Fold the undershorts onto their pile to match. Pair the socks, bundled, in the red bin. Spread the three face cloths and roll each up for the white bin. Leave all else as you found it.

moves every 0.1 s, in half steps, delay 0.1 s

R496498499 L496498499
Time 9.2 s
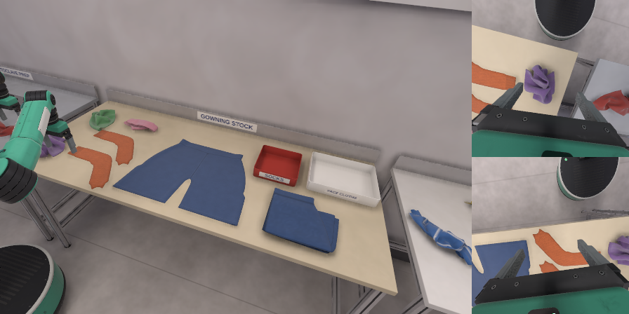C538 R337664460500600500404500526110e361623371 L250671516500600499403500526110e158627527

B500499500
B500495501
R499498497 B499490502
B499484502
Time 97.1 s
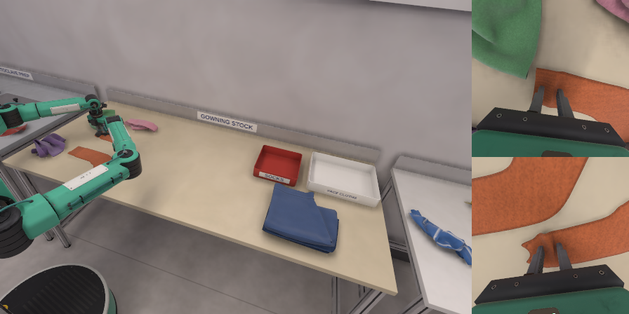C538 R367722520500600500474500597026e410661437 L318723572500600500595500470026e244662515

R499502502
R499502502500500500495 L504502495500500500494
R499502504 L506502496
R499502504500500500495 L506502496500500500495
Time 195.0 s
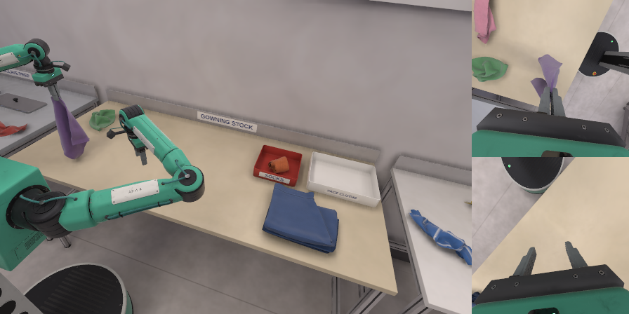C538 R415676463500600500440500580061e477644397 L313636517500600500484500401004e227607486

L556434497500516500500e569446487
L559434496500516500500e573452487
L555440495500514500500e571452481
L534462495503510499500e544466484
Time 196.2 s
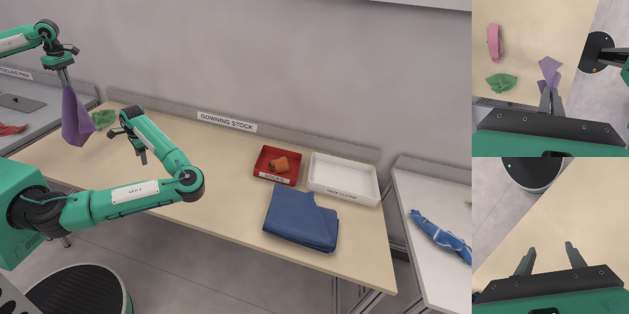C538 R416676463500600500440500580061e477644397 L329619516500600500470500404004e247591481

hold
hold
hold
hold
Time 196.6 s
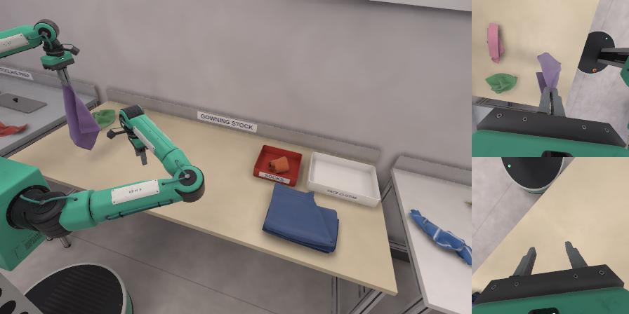C538 R415676463500600500440500580061e477644397 L329619516500600500470500404004e247591481

hold
hold
hold
hold
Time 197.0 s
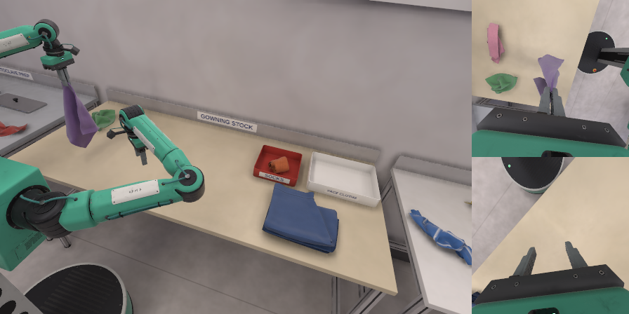C538 R415676463500600500440500580061e477644397 L329619516500600500470500404004e247591481

hold
hold
hold
hold
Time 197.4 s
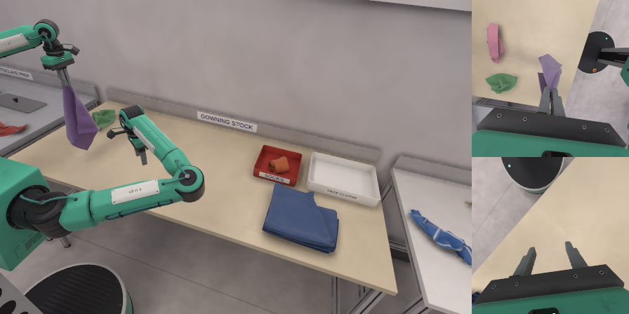C538 R415676463500600500440500580061e477644397 L329619516500600500470500404004e247591481

hold
hold
hold
hold
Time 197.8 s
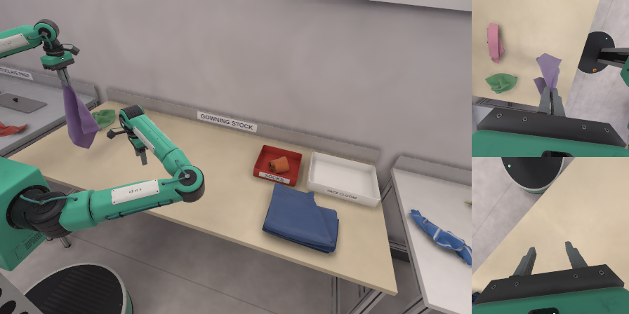C538 R415676463500600500440500580061e477644397 L329619516500600500470500404004e247591481

hold
hold
hold
hold
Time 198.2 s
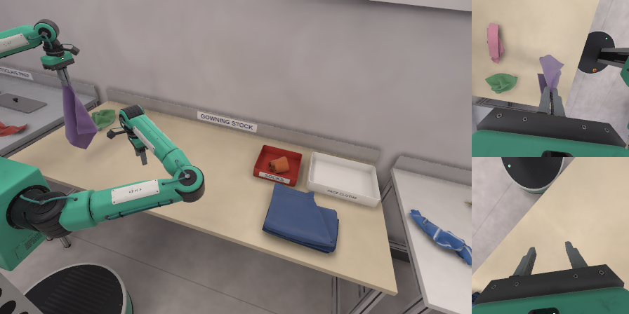C538 R415676463500600500440500580061e477644397 L329619516500600500470500404004e247591481

hold
hold
hold
hold
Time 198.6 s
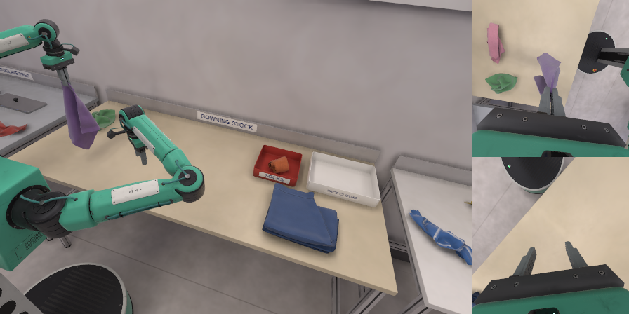C538 R415676463500600500440500580061e477644397 L329619516500600500470500404004e247591481

hold
hold
hold
hold
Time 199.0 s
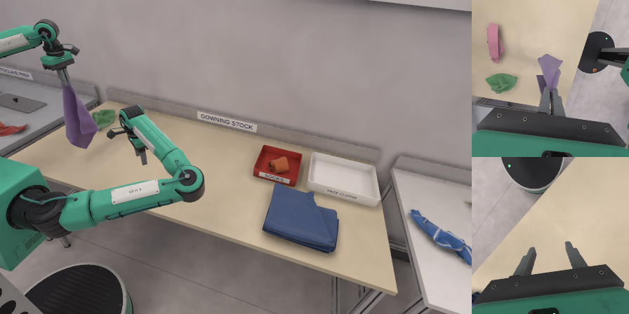C538 R415676463500600500440500580061e477644397 L329619516500600500470500404004e247591481

hold
hold
hold
hold
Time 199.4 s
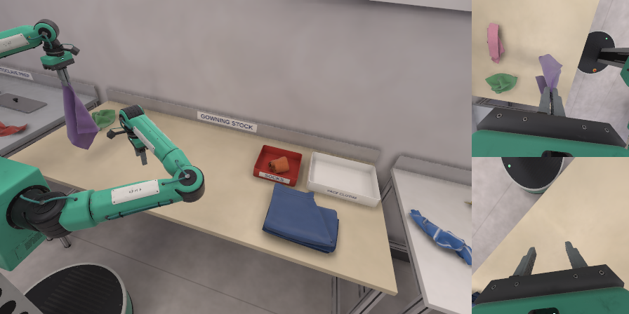C538 R415676463500600500440500580061e477644397 L329619516500600500470500404004e247591481

hold
hold
hold
hold
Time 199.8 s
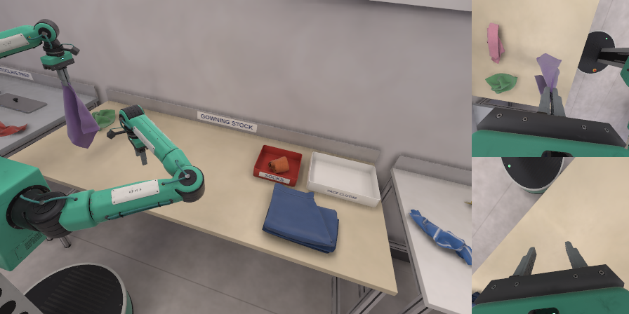C538 R415676463500600500440500580061e477644397 L329619516500600500470500404004e247591481

hold
hold
hold
hold
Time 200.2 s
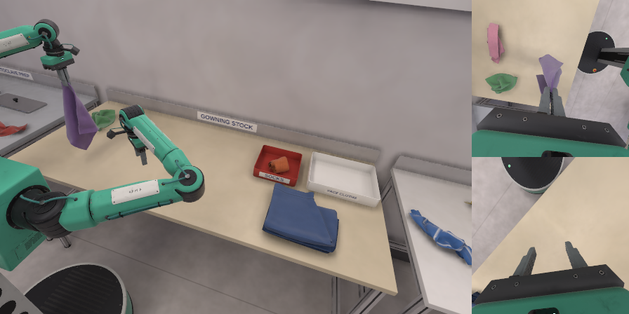C538 R415676463500600500440500580061e477644397 L329619516500600500470500404004e247591481

hold
hold
hold
hold
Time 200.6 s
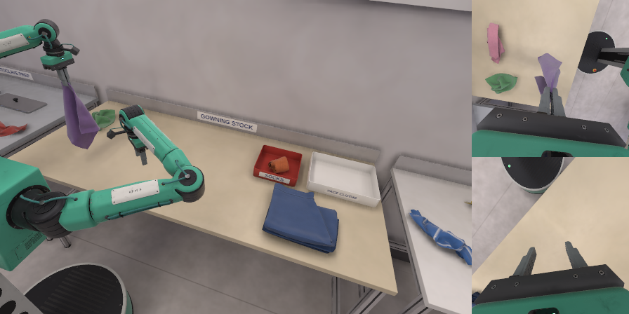C538 R415676463500600500440500580061e477644397 L329619516500600500470500404004e247591481

hold
hold
hold
hold
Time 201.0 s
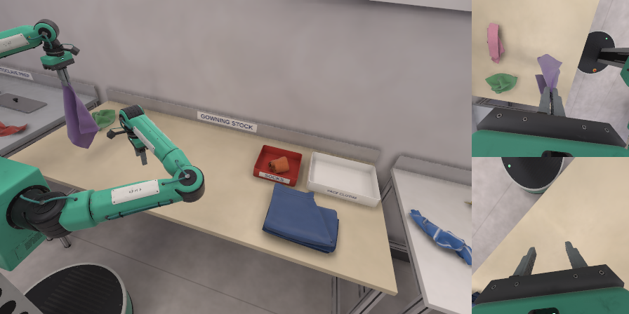C538 R415676463500600500440500580061e477644397 L329619516500600500470500404004e247591481

hold
hold
hold
hold
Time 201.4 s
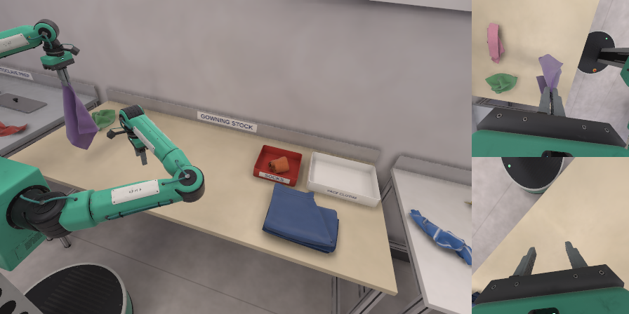C538 R415676463500600500440500580061e477644397 L329619516500600500470500404004e247591481

hold
hold
hold
hold
